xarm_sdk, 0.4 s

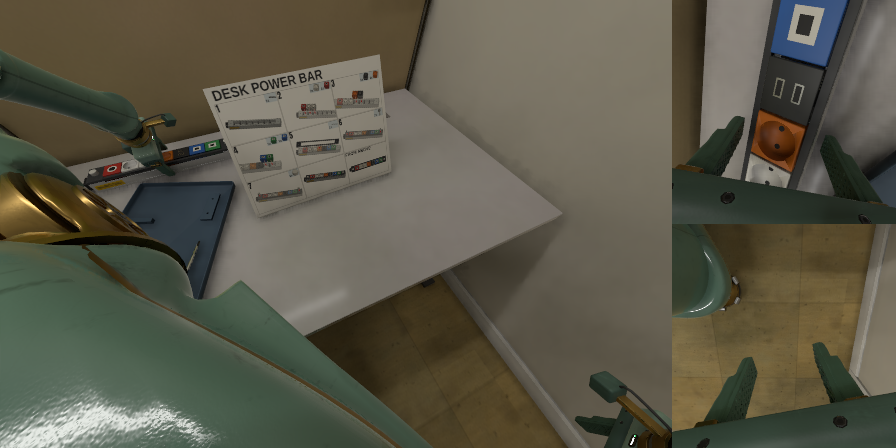R 346 -319 743, 0 0 -100, 96 -26 0, 58. L 300 782 787, 21 36 -91, -44 -80 -41, 78. Base. Head 37 56. Camera 177 43 1239, 45 34 -83, 60 -80 0
right.set_servo_cartesian([345.6, -319.0, 742.9, -179.8, 0.1, 74.7])
right.set_gripper_position(446)
left.set_servo_cartesian([299.5, 781.9, 787.3, -155.6, -0.4, -29.1])
left.set_gripper_position(602)
base.move(0.0, 0.0, 0.0)
head.move(37.2, 55.6)

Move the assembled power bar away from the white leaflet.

right.set_servo_cartesian([345.7, -318.8, 743.0, -179.8, 0.1, 74.7])
left.set_servo_cartesian([301.9, 785.7, 787.0, -155.3, -0.3, -29.4])
